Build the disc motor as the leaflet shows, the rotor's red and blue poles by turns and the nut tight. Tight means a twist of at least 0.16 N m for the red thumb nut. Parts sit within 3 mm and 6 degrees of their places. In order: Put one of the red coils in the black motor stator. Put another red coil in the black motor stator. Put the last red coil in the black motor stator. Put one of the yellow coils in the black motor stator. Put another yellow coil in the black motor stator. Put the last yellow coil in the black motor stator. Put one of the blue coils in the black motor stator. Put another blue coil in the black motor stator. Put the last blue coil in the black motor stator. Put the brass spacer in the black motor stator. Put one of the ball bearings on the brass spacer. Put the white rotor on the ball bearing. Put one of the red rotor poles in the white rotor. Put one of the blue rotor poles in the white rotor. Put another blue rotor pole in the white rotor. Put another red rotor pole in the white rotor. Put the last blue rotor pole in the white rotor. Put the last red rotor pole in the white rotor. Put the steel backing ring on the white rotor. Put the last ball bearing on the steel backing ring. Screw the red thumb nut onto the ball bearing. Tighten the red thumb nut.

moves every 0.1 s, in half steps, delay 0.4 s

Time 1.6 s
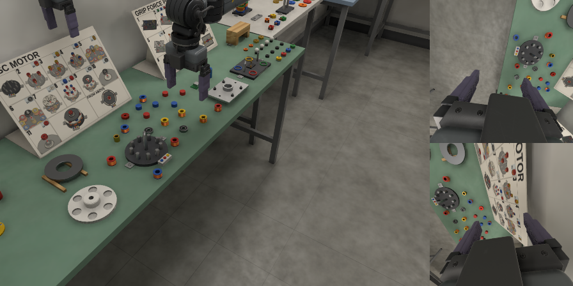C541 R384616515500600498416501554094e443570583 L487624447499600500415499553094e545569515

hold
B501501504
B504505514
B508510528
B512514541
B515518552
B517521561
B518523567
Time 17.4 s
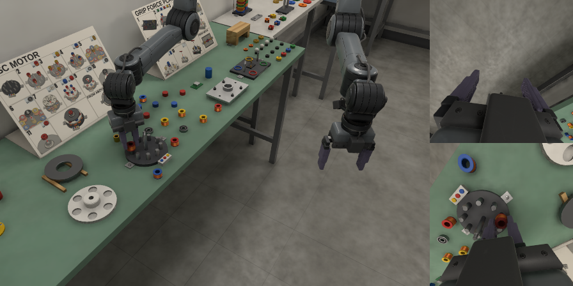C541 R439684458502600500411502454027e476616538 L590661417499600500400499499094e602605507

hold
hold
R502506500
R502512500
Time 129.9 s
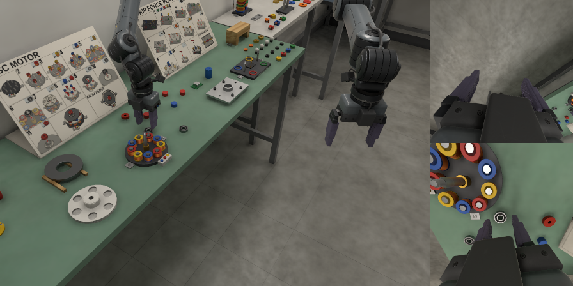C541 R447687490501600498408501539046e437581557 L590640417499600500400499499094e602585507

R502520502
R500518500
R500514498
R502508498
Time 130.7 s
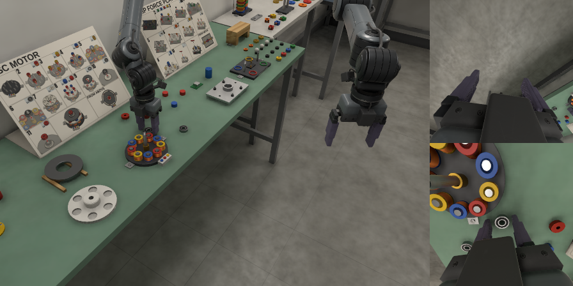C541 R448694489501600498408501539046e439583555 L590640417499600500400499499094e602585507

hold
hold
hold
hold
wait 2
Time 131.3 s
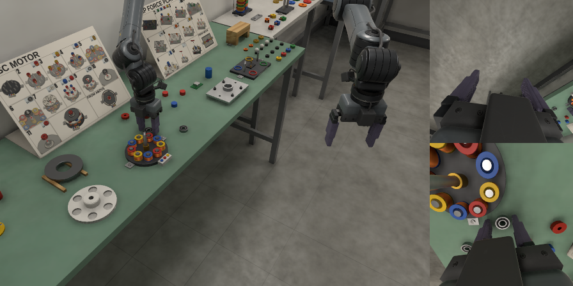C541 R448694489501600498408501539035e439583555 L590640417499600500400499499094e602585507

R500486502500500500496
R500470502
R500456502
R502444500
R500432498e479484513
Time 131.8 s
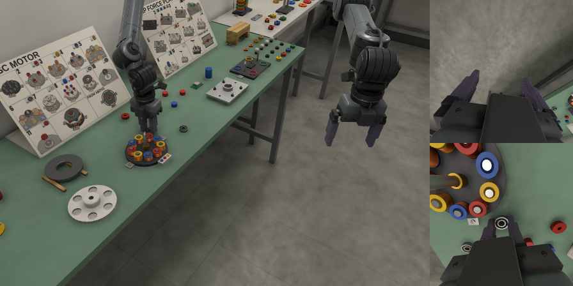C541 R448693489501600498408502539029e439583555 L591640417499600500400499499094e602585507

R496426496
R499430484
R506440468
R507464443
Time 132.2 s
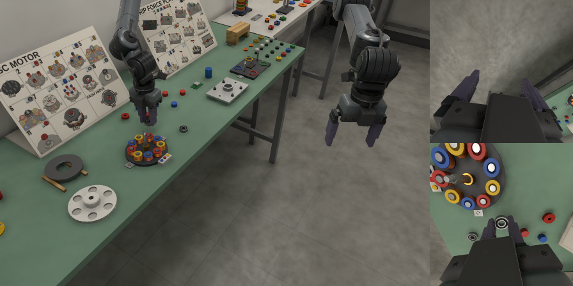C541 R448681489501600498408501539029e435580559 L591640417499600500400499499094e602585507

R506486428
R506496428
R506500432
R506504441
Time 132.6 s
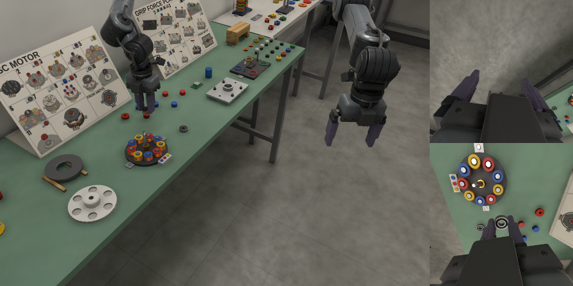C541 R448668482501600498408501539029e435580554 L590640417499600500400499499094e602585507

R505508454
R502514474
R500518492
R498512500
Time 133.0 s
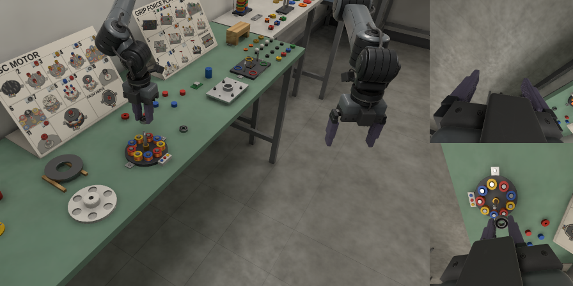C541 R450668467501600498408501539029e438583540 L590640417499600499400499499094e602585507

hold
R500500500
hold
hold
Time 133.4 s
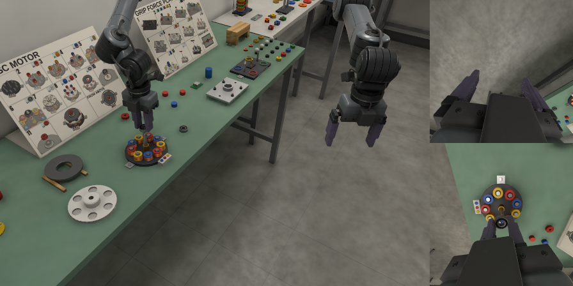C541 R450671464501600498408501539029e440583537 L590640417499600500400499499094e602585507

hold
R498502496
R496504492
R498504494
R500504498
R500506500
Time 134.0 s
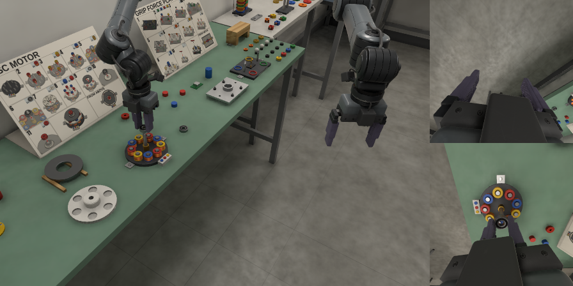C541 R450671464501600498408501539029e440583536 L590640417499600500400499499094e602585507

R500508498
R500510498
R500510500
hold
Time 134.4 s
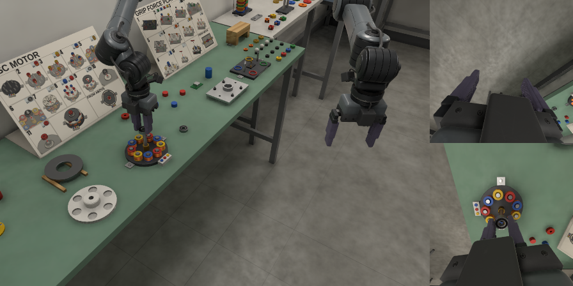C541 R449672463501600498408501539029e440583536 L590640417499600500400499499094e602585507

hold
hold
R500502502
hold
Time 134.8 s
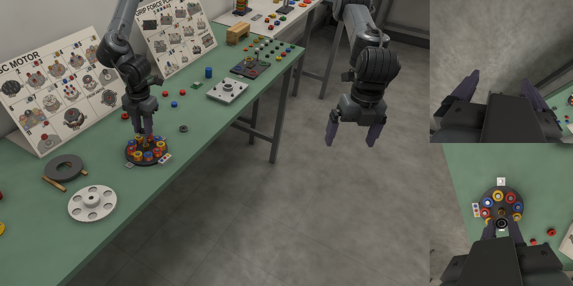C541 R449675463501600498408501539029e440583535 L590640417499600500400499499094e602585507

R500504502
R500506500
R500508500
R502506500
R502508500
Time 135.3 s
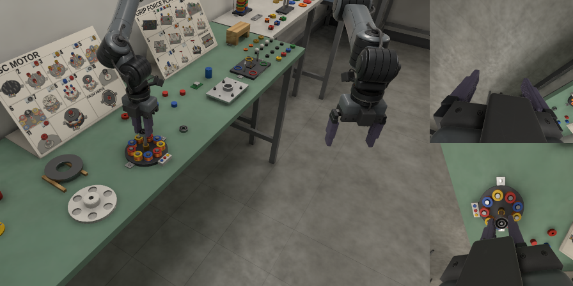C541 R449675463501600498408501539029e440583536 L590640417499600500400499499094e602585507

R500508498
R500504498
hold
R500500500
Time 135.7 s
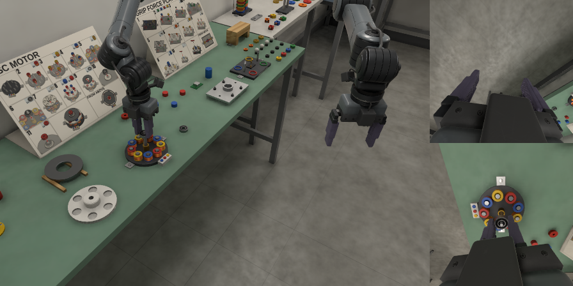C541 R449677463501600498408501539029e441583535 L590640417499600500400499499094e602585507

hold
R500502500
R500506500
R502510502
R502514502
R500518500
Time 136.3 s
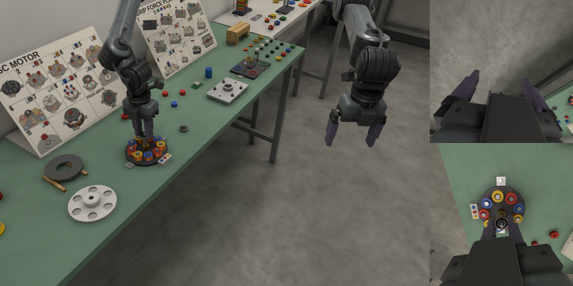C541 R449678463501600498408501539029e441583535 L590640417499600500400499499094e602585507

R500520500
R500520500
R500518500
R500516500
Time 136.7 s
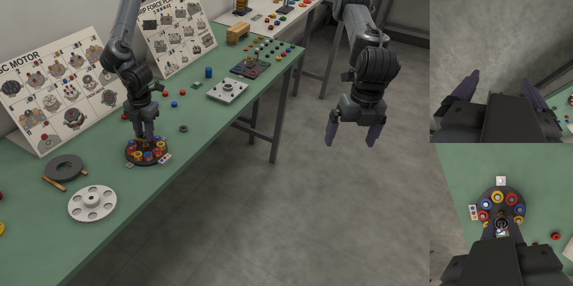C541 R450681463501600498408501539029e441584535 L590640417499600500400499499094e602585507

R500514502
R498510502
R498508500
R498506500
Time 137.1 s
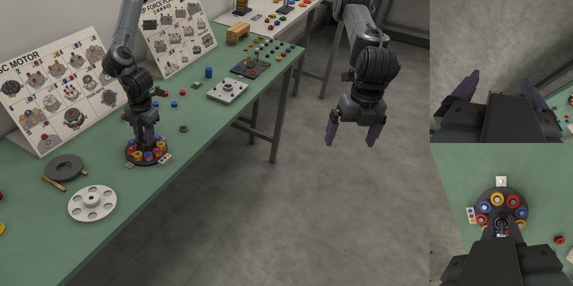C541 R450685463501600498408501539029e442584533 L590640417499600500400499499094e602585507

hold
hold
hold
R500502500500500500515
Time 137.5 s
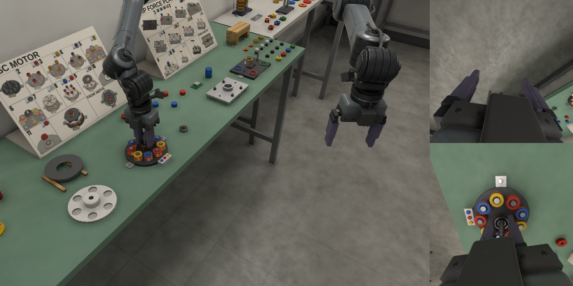C541 R449686463501600498408502539029e443584533 L590640417499600500400499499094e602585507

R500502500500500500510
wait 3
R500500500
R500498500
R500488500
R500476500
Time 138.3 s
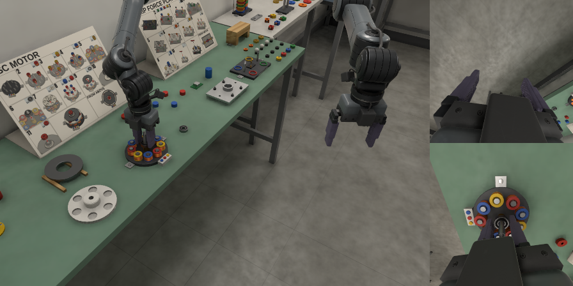C541 R449687463501600498408502539039e443584533 L590640417499600500400499499094e602585507

R500464500
R500454500
R502454500
R502460498
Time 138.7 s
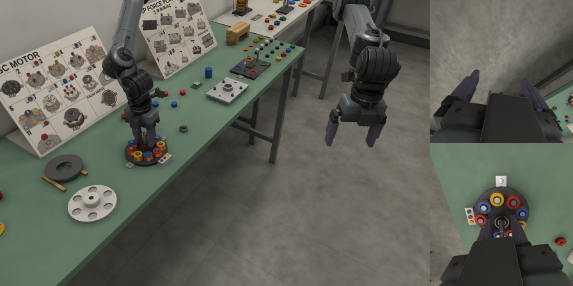C541 R450684463501600498408502539039e442584534 L591640417499600500400499499094e602585507

R502470498
R500478498
R500488498
hold
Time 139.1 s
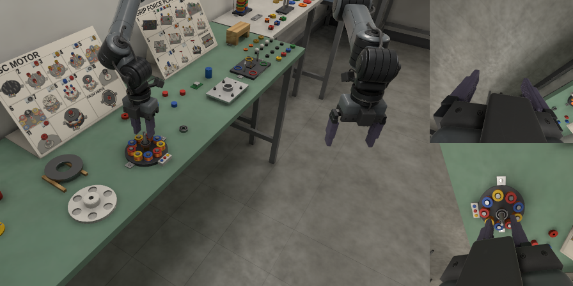C541 R450674463501600498408502538039e440583536 L590640417499600500400499499094e602585507

hold
hold
hold
R493500490
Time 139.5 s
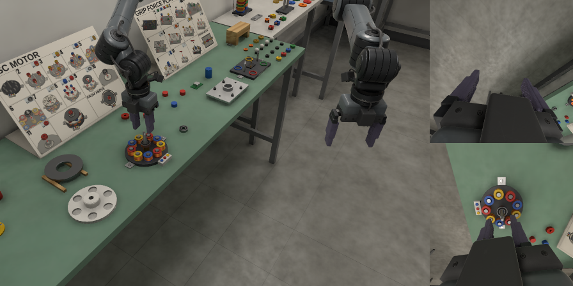C541 R450671463501600498408502539039e440583536 L590640417499600500400499499094e602585507

R485500477
R477498459
R473498448500500502523
R470496438
R468496432
R463494428
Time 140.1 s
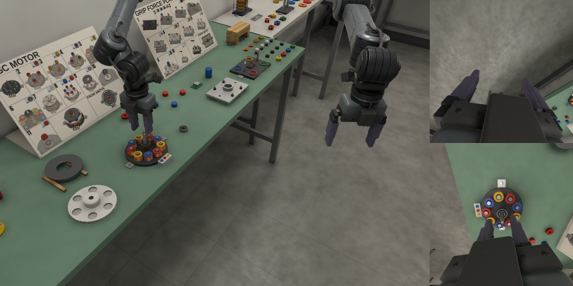C541 R448671459501600498408502538039e440582531 L590640417499600500400499499094e602585507

R461492428
R464494432
R470498438
R475500445
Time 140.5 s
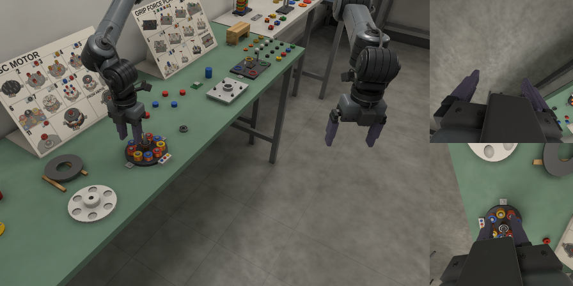C541 R441670445501600499408501538055e442578515 L590640417499600499400499499094e602585507

R477500455
R482498469
R489498481
hold
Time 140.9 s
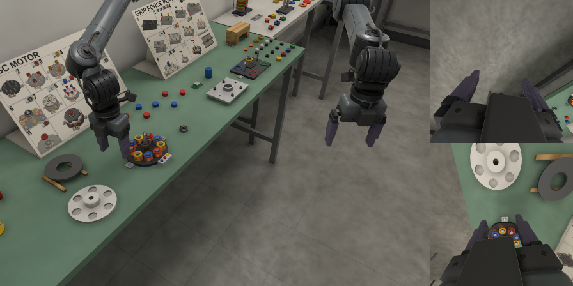C541 R433670430501600499408501538062e447568498 L590640417499600499400499499094e602585507

hold
R500502500500500500500
hold
hold
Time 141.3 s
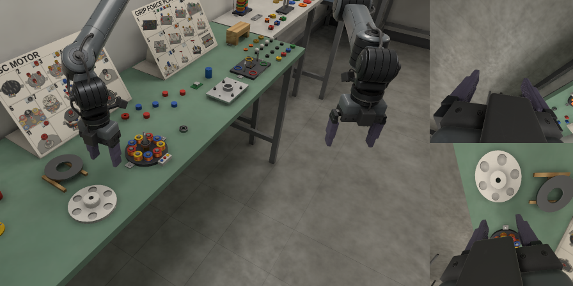C541 R430669424501600498408501538062e450562490 L590640417499600499400499499094e602585507

hold
R498498500e495510508 L500504500
L500510500
Re487522515 L500516500e500516500
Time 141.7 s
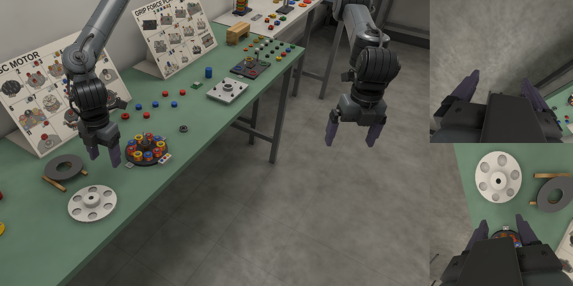C541 R430669424501600498408501538062e450562489 L590640417499600500400499499094e602585507

Re483532519 L500520500e500524500
R500500502e481536519 L500526502e500530500
Re483536515 L500530500e500532500
Re483538515 L500534498e500536500
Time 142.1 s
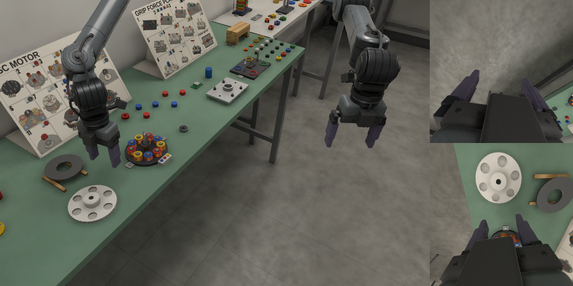C541 R430669424501600498408501538062e449565491 L590642417499600500400499499094e602587507

Re485540513 L500538500e500538500
Re487540511 L500540500e500540500
Re486538507 L500540500e500540500
Re488536505 L500540500e500540500
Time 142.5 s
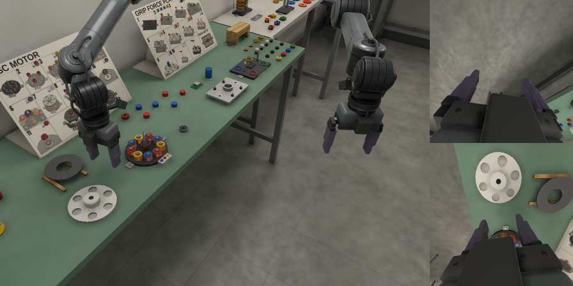C541 R430669424500600498408501538062e445573495 L590648417499600500400499499094e602594507

Re492536502 L500538500e500540500
Re492534500 L500536500e500538500
Re494528498 L500534500e500534500
R500500500e496524498 L500530500e500530500
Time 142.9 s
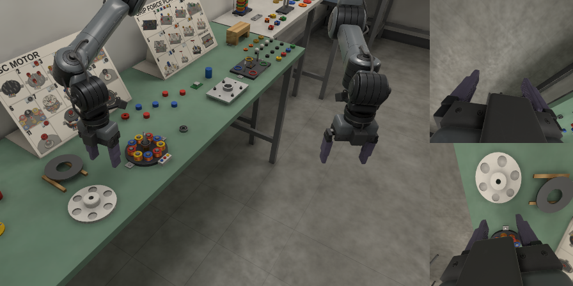C541 R430669424500600498408501538062e442582497 L591657417499600500400499499094e602603507

R500502500e498520498 L500524500e500524500
Re498514498 L500518500e500518500
L500512500
L500506500
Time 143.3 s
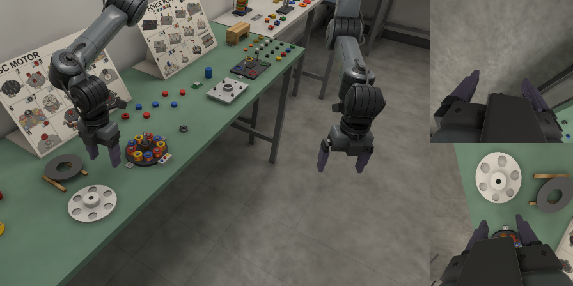C541 R430669424500600498408501538062e441589498 L590665417499600500400499499094e602611507

hold
L500502500
hold
hold
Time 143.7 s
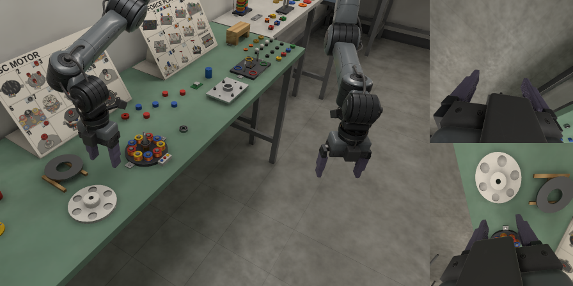C541 R430669424501600498408501538062e440591497 L590668417499600500400499499094e602613507

R495498486
R486494471
R479488455
R475484447
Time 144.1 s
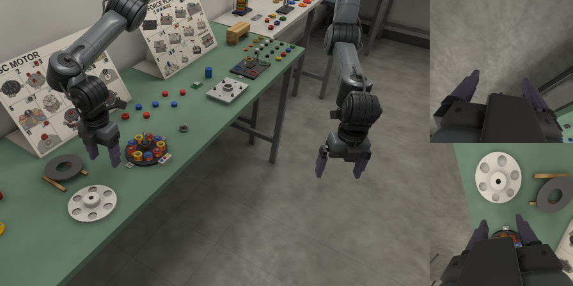C541 R430669424501600498408501538062e441591497 L590669417499600500400499499094e602613507

R473486448
R473490454e519450455
R480492465
R489496477
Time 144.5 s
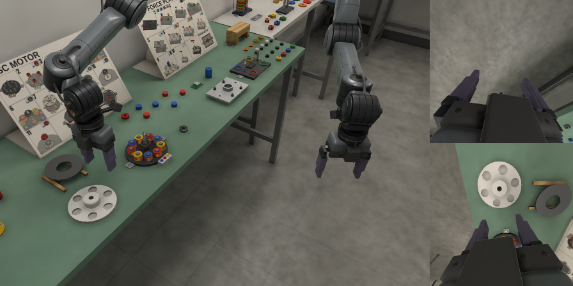C541 R426667417501600499408501538062e443582488 L590669417499600500400499499094e602613507

R493498486
hold
hold
hold
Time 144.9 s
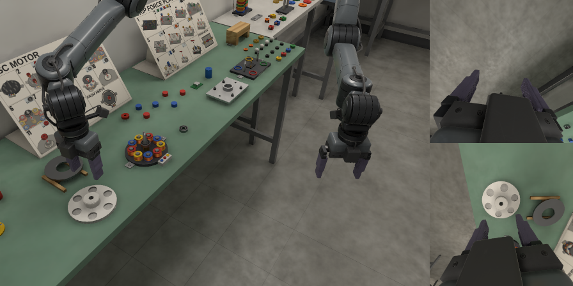C541 R421665408501600499408502538062e446572480 L590669417499600500400499499094e602614507

R500502500
R500510500e500512502 L500508500e500508500
R500524500e500524502 L500524500e500522500
R502538500e500536500 L500538502e500536500
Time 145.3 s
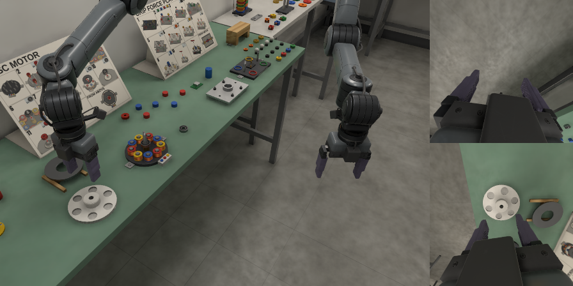C541 R421665407501600498408501538062e447572480 L590669417499600500400499499094e602614507

R500548500e502542500 L500548500e500542500
R500550500e502544500 L500550500e500542500
R500544500e502542500 L500546500e500540500
R500538500e500540500 L500540500e500540500
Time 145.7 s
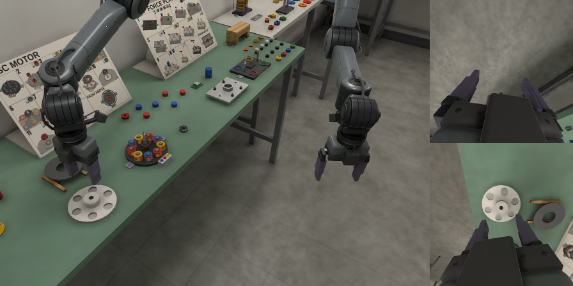C541 R421670407501600498408501538062e447577480 L590674417499600500400499499094e602618507

R500540498e500540500 L500540500e500540500
R500540498e500540500 L500540500e500540500
R500540500e500540500 L500538500e500540500
R500532500e496538500 L500530500e500540500
